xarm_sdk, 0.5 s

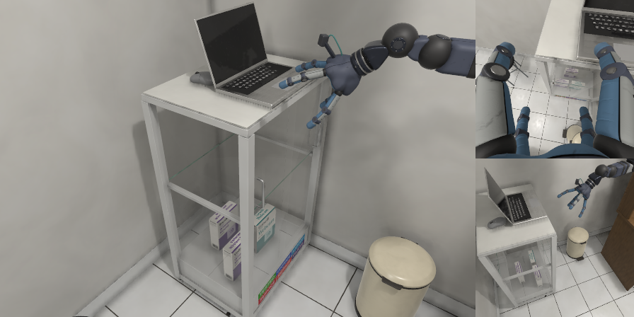R 177 243 1116, 45 62 -64, 31 -78 -54, 150, tips 0 -86 147, 86 0 147, 0 86 147, -86 0 147. Base. Camera -618 547 1494, 81 -12 -57, -16 -99 -2
arm.set_servo_cartesian([176.7, 243.1, 1115.9, -139.8, -32.9, -3.4])
arm.set_gripper_position(850)
arm.move_thumb(0.0, -85.9, 146.6)
arm.move_index(85.7, -0.1, 146.7)
arm.move_middle(0.0, 85.7, 146.7)
arm.move_ring(-85.7, 0.0, 146.7)
base.move(0.0, 0.0, 0.0)

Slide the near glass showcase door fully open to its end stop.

arm.set_servo_cartesian([177.0, 243.0, 1100.8, -139.8, -33.0, -3.4])
arm.move_thumb(0.0, -85.8, 146.7)
arm.move_index(85.6, -0.1, 146.8)
arm.move_middle(0.0, 85.6, 146.8)
arm.move_ring(-85.6, -0.1, 146.8)
